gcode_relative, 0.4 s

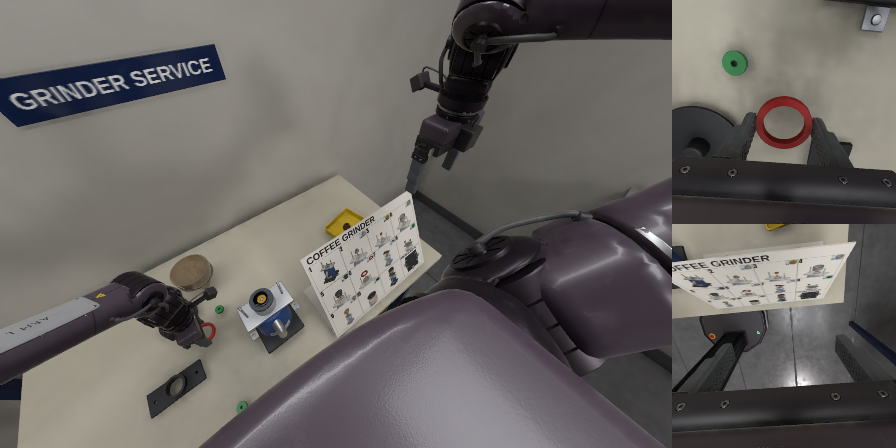R 283 -427 464, 0 0 -100, 0 -100 0, 110. L 487 150 46, 0 1 -100, -100 -1 0, 59. Base. Camera 115 -49 750, 50 -39 -77, -62 -79 0

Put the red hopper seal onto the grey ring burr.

T2 G91 G1 X-3.3 Y-9.8 Z29.3 A0.0 B0.0 C0.0 S49.0
